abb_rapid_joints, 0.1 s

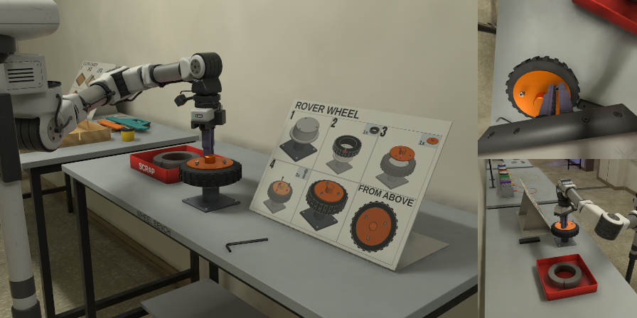R joints -32 100 74 118 74 99 153, 604 -195 124, 1 -1 -100, 87 49 0, 8. Torso joints 550. Base. Camera -200 -1178 438, 66 71 -25, 73 -68 0
MoveAbsJ [-32.1,99.5,74.2,117.6,74.4,98.9,152.6], vmax, fine, tool0;
g_MoveTo 8.2;
Set_torso [550.3];
Set_base [0.0,0.0,0.0];

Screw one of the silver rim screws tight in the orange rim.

MoveAbsJ [-32.1,99.5,74.3,117.7,74.5,98.9,152.4], vmax, fine, tool0;
g_MoveTo 22.6;
Set_base [-0.2,0.1,0.0];
